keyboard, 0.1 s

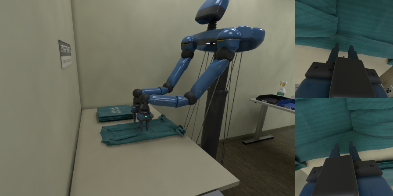R -69 507 1136, 0 100 0, -94 0 -34, 32. L -8 506 981, 0 100 0, 94 0 34, 33. Base. Camera 571, 1 27 96, 100 -3 0

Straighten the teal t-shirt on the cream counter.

R> f3 w1 L> f3
